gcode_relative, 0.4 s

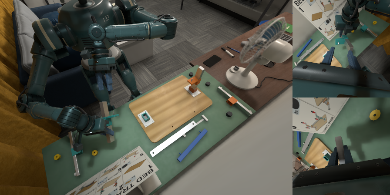R 537 -186 104, 19 35 -92, -50 -77 -40, 17. L 414 -104 259, 57 -32 -76, -76 -56 -33, 43. Base. Camera 808 -127 697, -48 27 -83, 54 84 -4

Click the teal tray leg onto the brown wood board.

T1 G91 G1 X-13.4 Y14.5 Z13.0 A6.5 B11.7 C-7.7 S0.1
T2 G91 G1 X-0.1 Y-0.5 Z-0.2
